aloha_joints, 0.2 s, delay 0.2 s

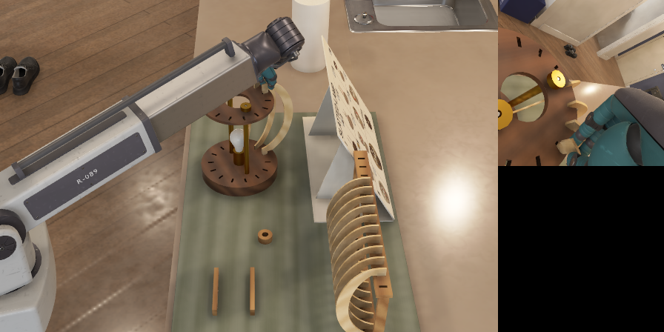R joints -18 103 231 38 -90 -95, 706 335 1179, 27 11 -96, -38 93 0, 0, tips 15 40 122, 23 58 122, 7 54 123, -8 29 64, -17 31 56. Torso joints 709. Base. Camera 277 -1150 2233, 19 74 -65, 97 -26 -1
[-0.315, 1.806, 0.231, 0.665, -1.564, -1.663, 0.00, 0.015, 0.040, 0.122, 0.023, 0.058, 0.122, 0.007, 0.054, 0.123, -0.008, 0.029, 0.064, -0.017, 0.031, 0.056, 0.709, 0.000, 0.000, 0.000]

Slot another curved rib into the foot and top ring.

[-0.315, 1.800, 0.230, 0.665, -1.559, -1.666, 0.00, 0.013, 0.050, 0.118, 0.022, 0.055, 0.121, 0.006, 0.046, 0.119, -0.008, 0.029, 0.063, -0.016, 0.031, 0.057, 0.709, 0.000, 0.000, 0.000]
